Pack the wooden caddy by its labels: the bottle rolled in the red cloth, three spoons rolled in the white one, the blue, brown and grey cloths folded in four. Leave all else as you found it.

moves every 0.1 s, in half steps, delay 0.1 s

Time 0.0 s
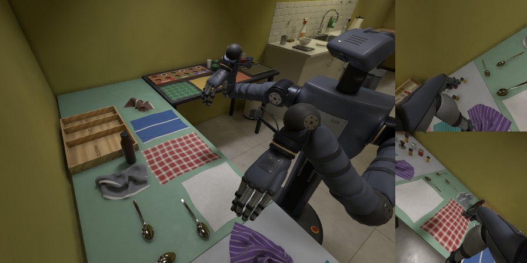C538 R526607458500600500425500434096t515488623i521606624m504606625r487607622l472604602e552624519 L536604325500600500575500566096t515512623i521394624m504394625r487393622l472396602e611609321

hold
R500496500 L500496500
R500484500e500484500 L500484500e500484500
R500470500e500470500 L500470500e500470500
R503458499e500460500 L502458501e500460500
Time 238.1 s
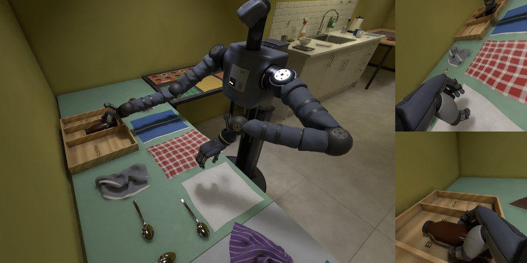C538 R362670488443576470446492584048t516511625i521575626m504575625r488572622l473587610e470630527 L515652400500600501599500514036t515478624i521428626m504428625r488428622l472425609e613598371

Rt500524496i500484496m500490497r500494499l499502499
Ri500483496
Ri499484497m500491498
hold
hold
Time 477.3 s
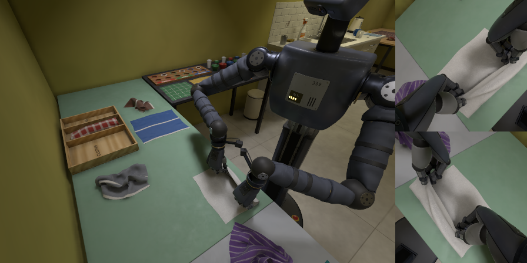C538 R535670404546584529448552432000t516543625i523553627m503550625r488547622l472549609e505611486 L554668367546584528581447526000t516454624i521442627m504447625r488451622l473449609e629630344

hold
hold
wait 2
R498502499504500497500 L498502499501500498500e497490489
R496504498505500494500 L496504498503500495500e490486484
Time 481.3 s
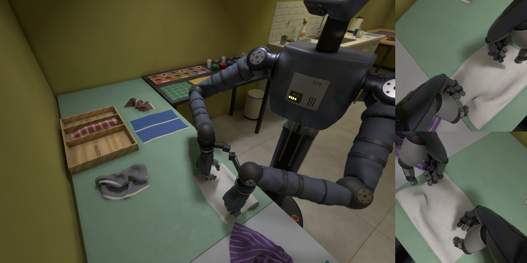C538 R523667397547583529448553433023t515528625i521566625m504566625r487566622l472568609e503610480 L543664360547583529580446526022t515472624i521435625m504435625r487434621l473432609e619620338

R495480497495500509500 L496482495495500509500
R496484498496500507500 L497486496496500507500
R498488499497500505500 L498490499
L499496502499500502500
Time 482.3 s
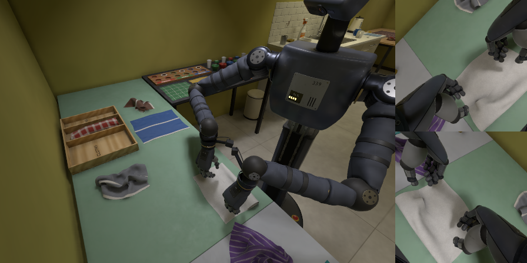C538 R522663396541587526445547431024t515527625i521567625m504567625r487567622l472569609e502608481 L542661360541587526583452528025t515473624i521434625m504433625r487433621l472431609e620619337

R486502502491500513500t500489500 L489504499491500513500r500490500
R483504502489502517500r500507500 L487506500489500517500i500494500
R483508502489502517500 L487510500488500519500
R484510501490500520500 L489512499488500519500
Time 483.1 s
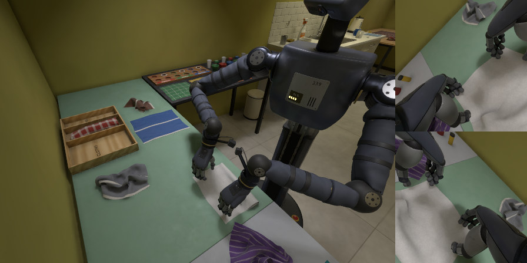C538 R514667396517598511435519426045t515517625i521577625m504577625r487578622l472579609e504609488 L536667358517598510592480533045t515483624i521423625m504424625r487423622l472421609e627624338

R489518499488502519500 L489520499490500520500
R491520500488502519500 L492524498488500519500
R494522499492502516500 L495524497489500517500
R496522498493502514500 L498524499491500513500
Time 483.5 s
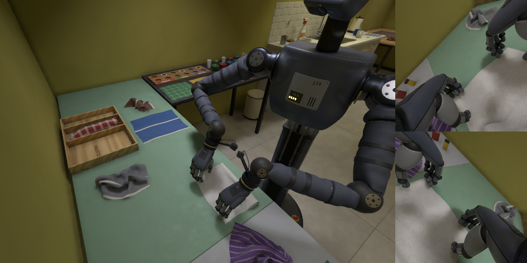C538 R511672395504600502432504426045t515517625i521577625m504577625r487578622l472579609e507612491 L533672358504600502594496534045t515483624i521423625m504424625r487423622l472421609e631627340

R498520499 L500520500495500509500
R502518501 L499516502
L500510500
L500504500
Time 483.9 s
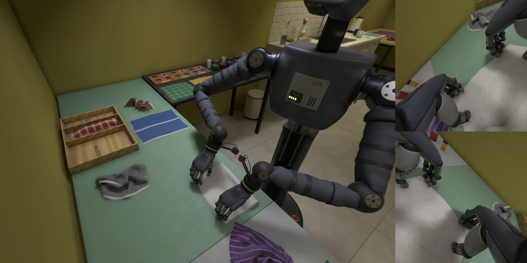C538 R511675395500600500432500427045t515517625i521577625m504577625r487578622l472579609e508613491 L533675358500600500594500534045t515483624i521423625m504424625r487423622l472421609e633629341

R500500500
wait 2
R500502500 L500502500
R500504500 L500504500
R500506500 L500506500
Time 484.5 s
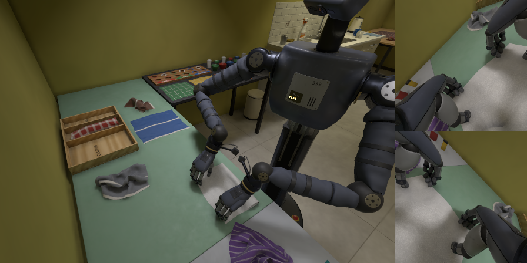C538 R511675395500600500432500427045t515517625i521577625m504577625r487578622l472579609e509614491 L533676358500600500594500534045t515483624i521423625m504424625r487423622l472421609e633629341

R502506501 L500506500
R502506501 L500506500
L502508501
Lm500499501
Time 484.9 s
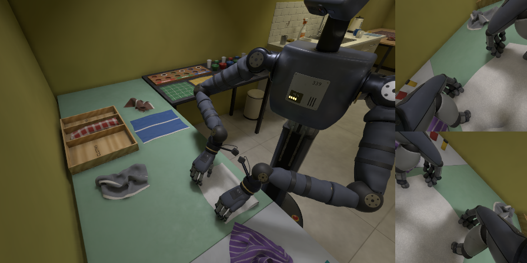C538 R511676395500600500432500427045t515517624i521577625m504577625r487578622l472579609e509614491 L533676358499600500594501534044t515483624i521423625m504424625r487423622l472421609e633629341

R500506500
Rm500500501 L500508500t501501501
hold
Ri500500501 Li500500501
Lt501501500
Rt500505500i500496500m500496500r500496500l500497500 Lt501496500i500504500m500504500r500504500l500504500
Ri500494500m500495500r500495500l500496500 Lt501494500i500506500m500505500r500505500
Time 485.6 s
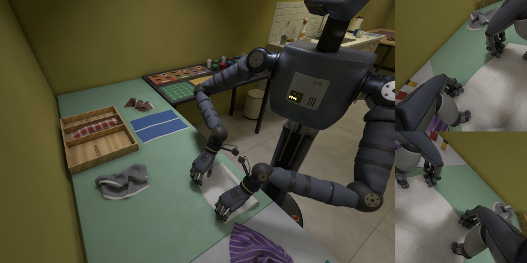C538 R511676395500600500432500427044t515517625i521576626m504576625r487577622l472579609e509614491 L533676358499600500594501534044t515483625i521424626m504424625r487424622l472421609e633629341

Rt500505500m500495500r500495500l500496500 Li500506500m500505500r500505500l500504500
Rt500505500i500494500m500495500r500495500l500496500 Li500506500m500505500r500505500l500504500
Rt500505500i500494500m500495500r500495500l500496500 L501508498t500494500i500506500m500505500r500505500l500505500
R499508502t500505500i500494500m500495500r500495500l500496500 Li500507500m500505500r500505500l500505500
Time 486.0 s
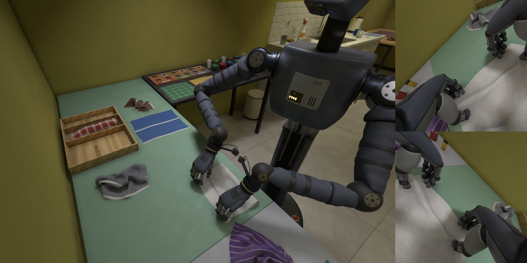C538 R511676395500600500432500427031t515523625i521569626m504569625r487570622l472573609e509614491 L533676358499600500594500534033t515479625i521431626m504431625r487431622l472427609e633629341

Rt500505500i500494500m500495500r500495500l500495500 L501506498t500494500i500507500m500505500r500505500l500505500
Rt500505500i500493500m500495500r500495500l500495500 Lt500493499i500507499m500505500r500505500l500505500
Rt500506500i500493500m500495500r500495500l500495500 L501508498t500493499i500507499m500505500r500505500l500505500
R501506503t500506500i500493500m500495500r500495500l500494500 Lt500493500i500506500m500505500r500505500l500505500
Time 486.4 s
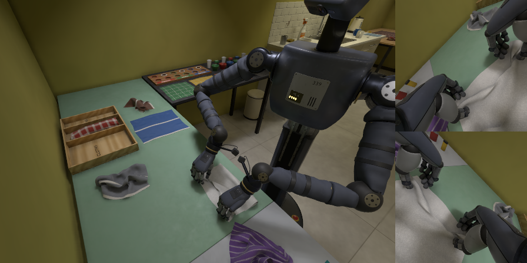C538 R511676395500600500432500427019t515528625i521562626m504563625r487564622l472567609e509614491 L533676358500600500594500534020t515473625i521439625m504438625r487437622l472434609e633629341

Rt500505500i500493500m500495500r500495500l500494500 L501508498i500504500m500505500r500505500l500506500
R499508502t500506500i500493500m500495500r500495500l500494500 Lt500494500i500505500m500505500r500505500l500506500
Rt500506500i500492500m500495500r500495500l501494500 Lt501491499i500506500m500505500r500505500l500506500
Rt500506500i500493499m500495500r500495500l501494500 Lt501491499i500505500m500505500r500505500l501506500
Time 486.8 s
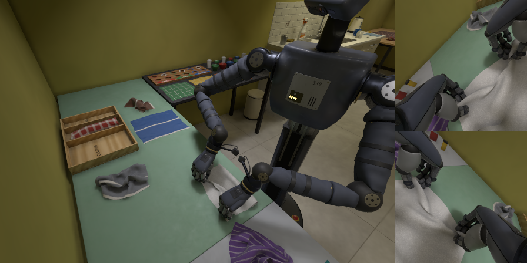C538 R511676395500600500432500427005t515535625i521554626m504556626r487557622l472559610e509614491 L533676358500600500594500534011t515470625i521445626m504444625r487443622l472441609e633629341

Rt500506499i500493498m500495499r500494500l500494500 L499508497t500491499i500506499m500505500r500505500l501506500
R499508502500500500500t500507500m500495500r500494500l500494500 Lt500492499i500506499m500505500r500505500l500506500
Rm500495500r500494500l500494500 Lt500492499m500505500r500505500l500506500
R497506501t500502499m500495500r500495500 Lt500492499m500505500r500505500
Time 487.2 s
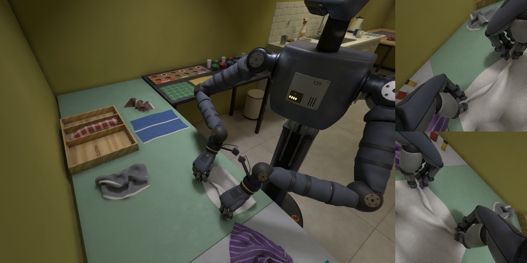C538 R512676395500600499432500427000t515538626i522551626m504550626r487549622l472551610e509614491 L533676358500600500594500534000t515465625i522450625m504451626r487450622l472449610e633629341

Rt500507498i499497499m500499499 Lt500491499
Rt501512496i499494498m500499498 Lt500490499
R497508501t501516495i499493497m500498498 Lt501491497i499503499m500502499
Lt501486495i499506498m501503498
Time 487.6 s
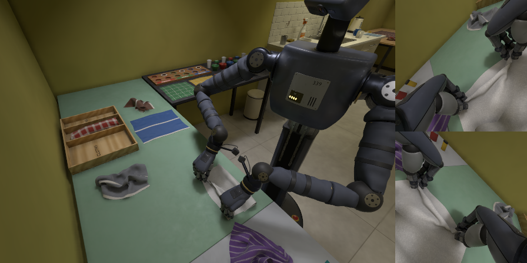C538 R512676395500600500432500427000t515539625i522551626m504550625r487547622l472549610e509614491 L533676358500600500594500534000t515464626i522450625m504452626r487453622l472451610e633629341

Lt501483494i499508497m501504498
Ri498492497
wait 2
R497500501t502516495i499490497 L501502498t501480494i498508497m500504498
R499492502t503523491i499487495m501495498 L503494499498498499500t502474490i498511495m500505497
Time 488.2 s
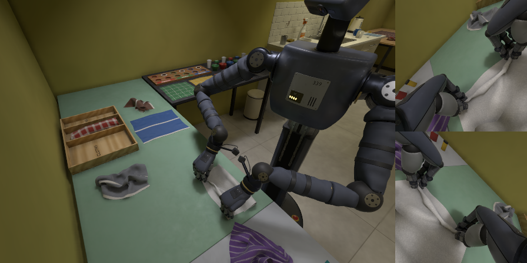C538 R511676395500600500432500427000t515540625i521551626m504550625r487547622l472549610e509614491 L533676358500600500594500534000t515464626i521451625m504453626r487453622l472451610e633629341

R504478505497500505500t503523491 L508480502495498504500t503473490i498512495m500506497
R511468508494500511500t503524490i498487494 L512470506493500510500
R518466509493500514500 L517468511491500513500
R519470512493500514500m500495497 L519470512491500513500
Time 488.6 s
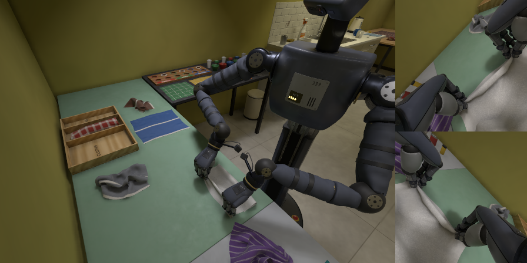C538 R513670396494600496432493427000t515540625i522550626m504549625r487547622l472549610e509613494 L535670359494600496593507535000t514463626i520451625m503454625r487453622l472451610e637630341

R520474513491500513500 L520472513491500513500
R522474514491500513500 L522474514493500514500
R526478516493500514500 L526478516493500514500
R527484517493500514500 L527484517491500513500
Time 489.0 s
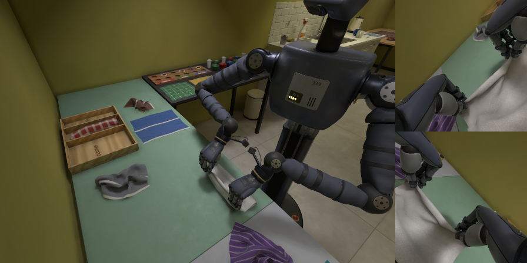C538 R518664400482598489434480428000t515540625i522551626m504550625r487547622l472549610e512614497 L540664363482598488592521534000t514463626i520451625m503454625r487453622l472451610e644632342

R529492518492500511500 L529492518492500511500
R530498520492500511500 L528496519492500511500
R532502521493500514500 L530500520491500513500e538508509
R533502519493500514500 L530502520493500514500
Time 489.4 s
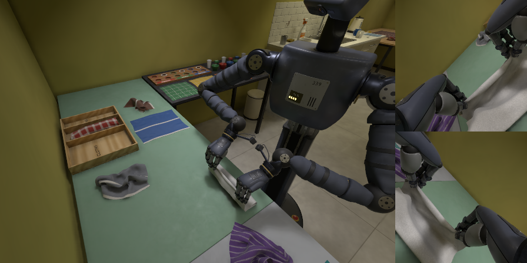C538 R525663404472595483436469430000t515540625i522551626m504550625r487547622l472549610e516616501 L547663367472594482589532532000t514463626i520451625m503454625r487453622l472451610e652634344

R533502519491500513500e517510511 L531502518493500514500
R531502518491500513500 L529502518491500513500
R530506520493500514500 L527508517491500513500
R530510520493500514500 L527512517491500513500
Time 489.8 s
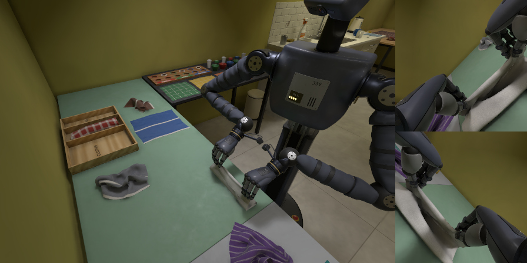C538 R531663407464590478440459432000t515540625i522551626m504550625r487547622l472549610e520619504 L552663370464590477586542530000t514463626i520451625m503454625r487453622l472451610e661636347

R526514516491500513500 L526514516491500513500
R522516514492500511500 L520514513494500512500
R517512511495500509500 L515512510496500507500
R512508506497500505500 L510510507495500504500
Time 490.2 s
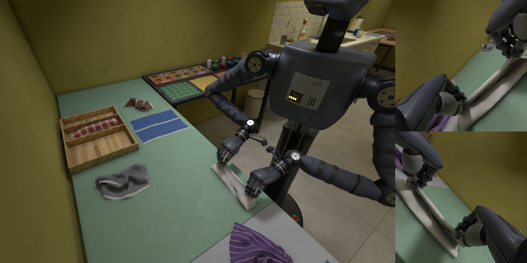C538 R535666410456585473444450434000t515540625i522551626m504550625r487547622l472549610e525622506 L556666373457586472582550528000t514463626i520451625m503453626r487453622l472451610e668637351

R505504503 L505506503
hold
hold
hold
R500500500
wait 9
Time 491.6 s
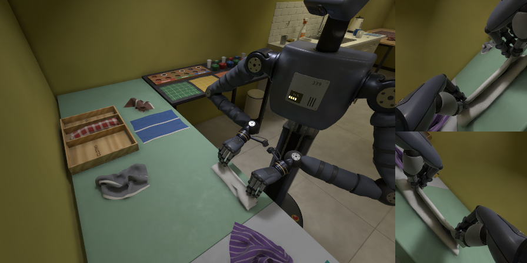C538 R536666411455585472444449434000t515540625i522551626m504550625r487547622l472549610e526622506 L557667373456585471581552527000t514463626i520451625m503453626r487453622l472451610e668637352

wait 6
R505506503498500504500 L504502502498502504500
R511512508497498505500 L505504503499502506500
R513512509497498505500 L507506504499500506500
R511512508497500505500 L505504503497500505500
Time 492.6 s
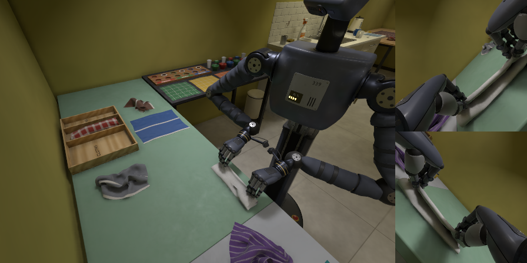C538 R538668412453583471446447435000t515540625i522551626m504550625r487547622l472549610e527623507 L558667373453583471580554526000t514463626i520451625m503453626r487453622l472451610e670637353

R507508504
R504502502499500502500 L500502500
hold
R500500500
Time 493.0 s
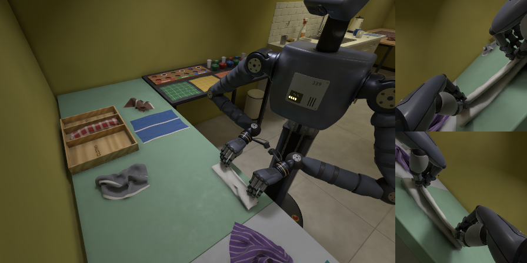C538 R539669413451582470447445435000t515540625i522551626m504550625r487547622l472549610e529623507 L558668374452582470579556525000t514463626i520451625m503453626r487453622l472451610e671637353

hold
hold
R500500500498500499500 L500498500499500502500t503474490
R502500501t502517493i498490496m500497498r500502500l500502500 L502498501t503480493i500509497m501502498r500498500l500498500
R504500502t501506497i499499498m500502499r500507500l499506500 L504500502t502491496i500500499m501495499r500493500l500496499
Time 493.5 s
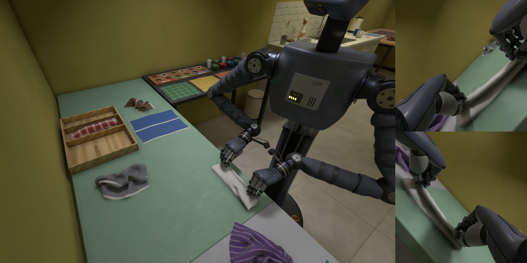C538 R539669412452582469447445436000t515540625i521552626m504550625r487547622l472550610e529623507 L558668374451582470579556525000t514463626i521451625m503453625r487453622l472451610e671637353

R504500502499502502500t501498499i500504499m500506500r500509500l500508500 L505500503499500502500t501499499i500493501m501491500r500490501l499489501
R505500503t501496500i500505500m501506501r500508500 L505500503t501500499i500490501m500491500r500492500l500492500
R505500503499500502500i500504500m501505501l501504500 L505502503499500502500t501500499i501488501m500493501
R505500503i500502500m500502500l500502500 L506502505m500498500
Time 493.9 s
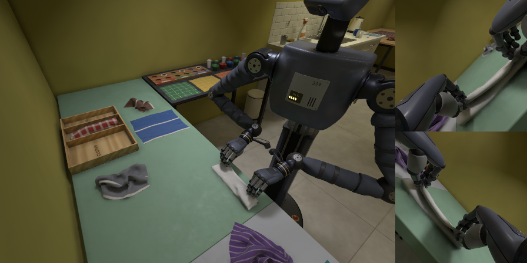C538 R540669413450581469447443437004t515538624i521557626m504556626r487557622l472558610e530624507 L559668374450581469578557525004t515462624i521443626m504443625r487443622l472442609e672637354

R506500505497500501500 L508502506499500502500i500500499e503500499
R506502505496500503500 L509502505498500504500i500504499e504498497
R507502504i500499500 L507502504
R509502505499500502500 L509504505499500502500
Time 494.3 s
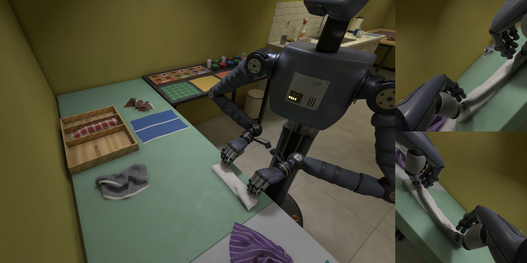C538 R541669414450580468448442438005t515537625i521557625m504557625r487557622l472559610e531625508 L561668375449580468577559524005t515463624i521443625m504443625r487443622l473441609e673637354

R509502505 L509504505
R509504505499500502500 L508502506497500501500
R506504505 L508502506
R505502503499500502500 L507502504499500502500
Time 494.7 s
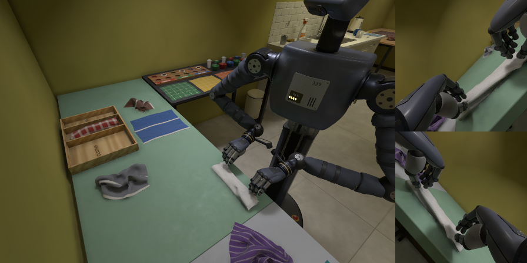C538 R543670415448579467449441438005t515537625i521556625m504557625r487557622l472559610e532625508 L563669377448579467576560523004t515463624i521443625m504443625r487443622l473441609e675637355

R505502503 L504502502
hold
hold
hold
R497492496503500495500t500492500i500509500m500508500r500508500l500507500 L503492499502500496500t500509500i500491500m500491500r500491500l500492500
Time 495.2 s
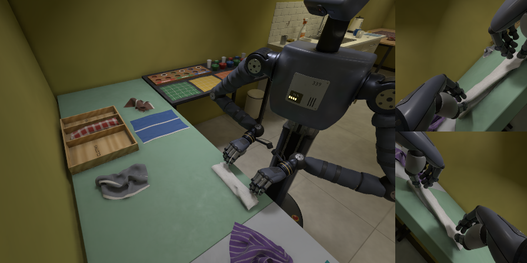C538 R544670415448579467449440438005t515537625i521556625m504557625r487557622l472559610e532625508 L563669377447579467576561523004t515463624i521443625m504443625r487443622l473441609e675637355

R496482495506502489500t500484500i500517500m500516500r501512500l500512500 L505484496503500495500t500518500i500483500m500486500r500483500l500484500
R494474490511502483500t500477500i500521500m500522500r500523500l499519501 L506478492506500492500t500524500i499479500m500482500r500478500l500478500
R493470487514504478500t500475500i500525500m500523500r501520501l500523500e480494490 L507472490508498489500t500520500i500480500m500481500r500485500l500483500
R494472486512504477500m500517500l500519499 L507468486506498488500i500488500m500486500r500489500l501490500
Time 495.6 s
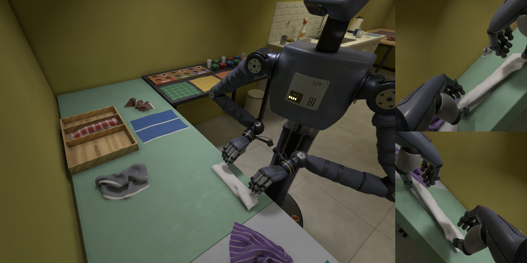C538 R543666414456586473443450435043t515518625i521575625m504576625r487575622l471575611e530624507 L564665376452582470579556525042t515482624i521425626m504427625r487423622l472422610e676635353

R494476481512504477500r500511499l501511498 L507468486507498490500r500494500l501495500
R496482478513504475500l501504498 L508470484507498490500l500496500
R500484475513506475500 L509470482508496489500
R500486473515506476500 L508470480508496489500
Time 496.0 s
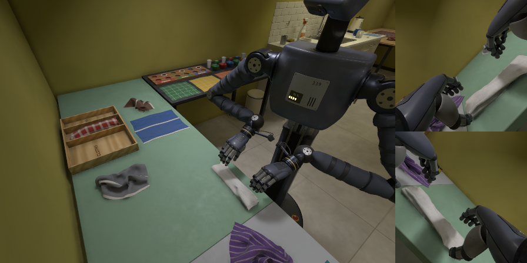C538 R542662410472594483433468434069t515505625i521589625m504589625r488589622l473589609e528626502 L566659373459587474583548530060t515491624i521416625m504416625r487415622l473413610e675633349

R501488469515504476500 L510470476509496491500e494486472
R501490467514504478500 L511468474509496491500e495482470
R504492466514506478500 L511468474507496490500e495482475
R504494466513506475500 L514468473507496490500e495482475
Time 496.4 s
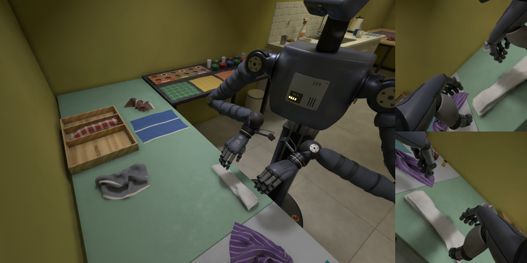C538 R543660404489599494426488434070t515504625i521589625m504589625r488590621l473588610e528631491 L569652368467592479585539535060t515491624i521416625m504416625r487415622l472413609e674630343

R504498466512504477500 L514466469510494489500
R503502463514504478500 L514466464511490488500
R503504459514506478500 L515464458511488488500
R505510460513506480500 L516462452514486487500
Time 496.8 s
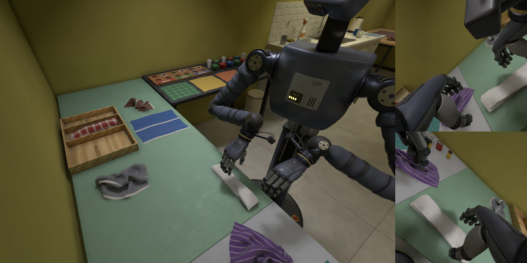C538 R545660396507600504423508437070t515505625i521589625m504589625r488590621l473588610e529636478 L573645361476596484586529543060t515491624i521416625m504416625r487415622l472413609e673626337

R507514465512504481500e506510449 L518462448512486486500
R505516478509504487500e503504468 L515468454508490489500
R503520490506502492500 L511476461506494492500
R504520497 L509484469505498494500
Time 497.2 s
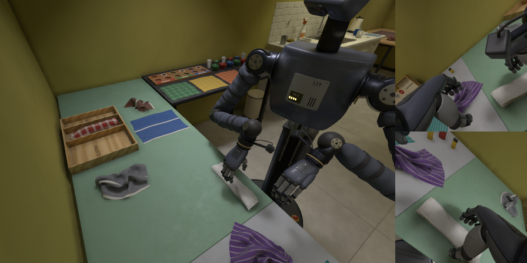C538 R547663390520597512423523441070t515505625i521589625m504589625r488590621l473588610e530637471 L576637350485598491584517552060t515491624i521416625m504416625r487415622l472413609e672620331

R502518501 L507488479
R502510501 L504494488501500498500
R500504500
hold
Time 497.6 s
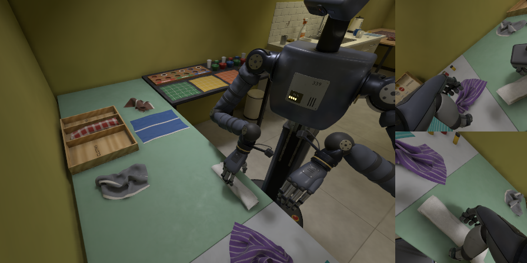C538 R547666390520597513423524441070t515505625i521589625m504589625r488590621l473588610e531637472 L578635346488599493584514553060t515491624i521416625m504416625r487415622l472413609e673617329

hold
R500502500
R500506500
R503512499500502500500
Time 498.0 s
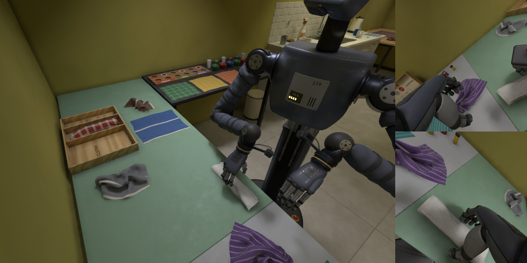C538 R547667390520597513423524441070t515505625i521589625m504589625r488590621l473588610e531637472 L578635346488599493584514553060t515491624i521416625m504416625r487415622l472413609e673617329

R503514499
R504514502
R507512504
R509508505
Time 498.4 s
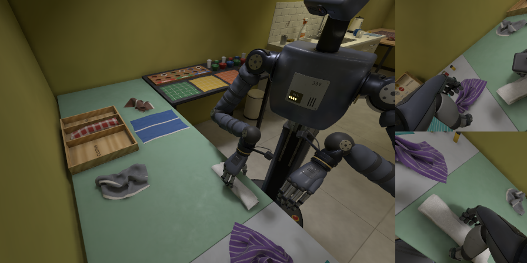C538 R548670390520597513423524441070t515505625i521589625m504589625r488590621l473588610e532638473 L578635346488599493584514553060t515491624i521416625m504416625r487415622l472413609e673617329

R511504506
R511500508
R513500509
R513498509
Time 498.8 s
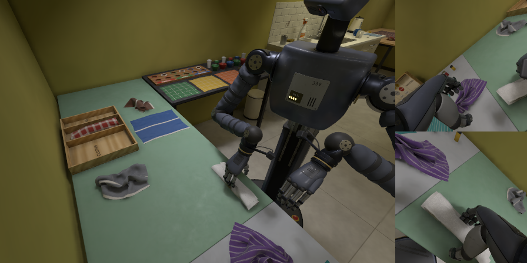C538 R551670392520597513423524441070t515505625i521589625m504589625r488590621l473588610e534639474 L578635346488599493584514553060t515491624i521416625m504416625r487415622l472413609e673617329

R512494506
R511490506
R510490507
R510494507
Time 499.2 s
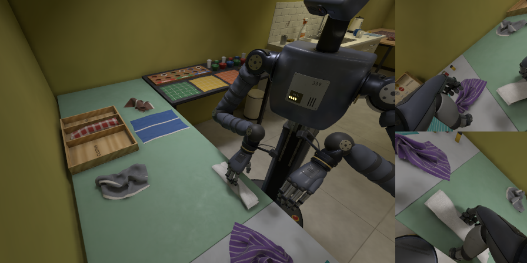C538 R553669393520597513423524441070t515505625i521589625m504589625r488590621l473588610e535639474 L578635346488599493584514553060t515491624i521416625m504416625r487415622l472413609e673617329

R509494505
R507494504
hold
R502500501
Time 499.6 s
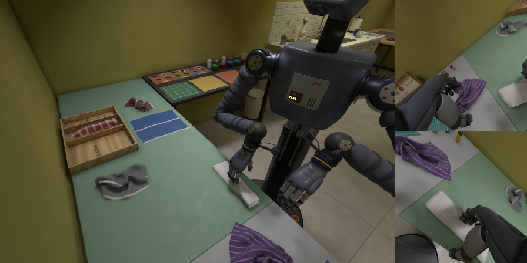C538 R555668394520597513423524441070t515505625i521589625m504589625r488590621l473588610e535639474 L578635346488599493584514553060t515491624i521416625m504416625r487415622l472413609e673617329

R502500501
hold
hold
hold
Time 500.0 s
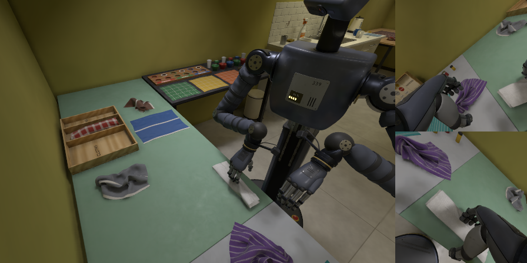C538 R555668394520597513423524441070t515505625i521589625m504589625r488590621l473588610e535639474 L578635346488599493584514553060t515491624i521416625m504416625r487415622l472413609e673617329

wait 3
R505496503
R509494505
R511496506499502502500
R511500506498504504500
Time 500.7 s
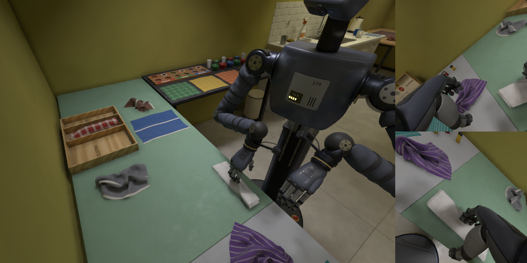C538 R556667395520597513422524442070t515505625i521589625m504589625r488590621l473588610e536640474 L578635346488599493584514553060t515491624i521416625m504416625r487415622l472413609e673617329

R509502505498504504500
R507504504498504504500
hold
hold
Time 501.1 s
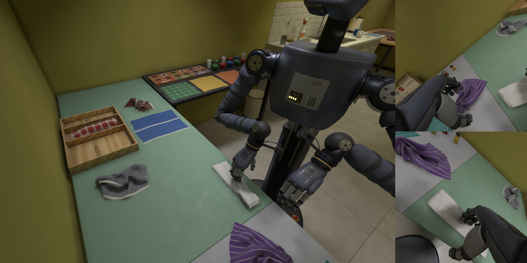C538 R558667396518598511420521444070t515505625i521589625m504589625r488590621l473588610e538640475 L578635346488599493584514553060t515491624i521416625m504416625r487415622l472413609e673617329

hold
R500502500
R502504501
R504504502
R505504503
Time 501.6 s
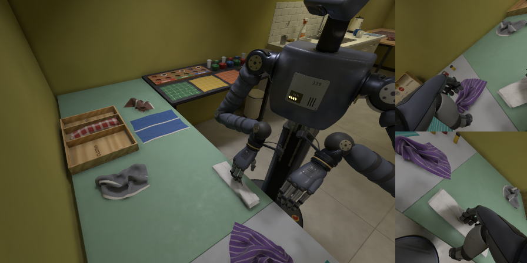C538 R558668396518598511420521444070t515505625i521589625m504589625r488590621l473588610e538640475 L578635346488599493584514553060t515491624i521416625m504416625r487415622l472413609e673617329

R505504503
R504504502
R503504504
R504506505
